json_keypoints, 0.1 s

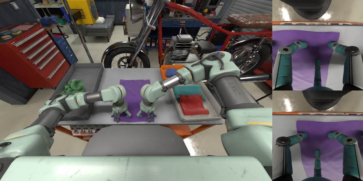R 362 -68 895, 0 0 -100, 49 87 0, 66, tips 0 -41 146, 35 21 146, -36 21 147. L 360 96 895, 0 0 -100, -51 86 0, 66, tips 0 41 146, 35 -21 146, -36 -20 146. Base. Head 0 52. Camera 100 0 1487, 61 0 -79, 0 -100 0
{"right": {"points": [361.4, -67.8, 1015.2, 340.7, -105.2, 895.1, 382.9, -30.0, 895.4], "thumb": [0.0, -41.0, 146.4], "index": [35.1, 20.8, 146.4], "middle": [-35.8, 20.9, 146.6]}, "left": {"points": [359.3, 96.3, 1015.0, 337.6, 133.3, 894.9, 381.7, 59.2, 895.1], "thumb": [0.0, 41.4, 146.4], "index": [35.0, -20.6, 146.2], "middle": [-36.0, -20.5, 146.2]}, "base": [0.0, 0.0, 0.000], "head": [0.000, 0.907]}

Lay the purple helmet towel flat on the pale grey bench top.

{"right": {"points": [351.7, -67.7, 1012.5, 330.1, -105.4, 892.5, 372.8, -29.5, 892.5], "thumb": [0.0, -40.6, 145.9], "index": [36.2, 21.3, 146.7], "middle": [-35.2, 21.3, 146.8]}, "left": {"points": [347.4, 96.4, 1011.6, 325.0, 133.8, 891.7, 369.3, 59.1, 891.6], "thumb": [0.0, 40.8, 146.5], "index": [35.6, -21.2, 146.7], "middle": [-35.7, -21.0, 146.5]}, "head": [-0.001, 0.907]}
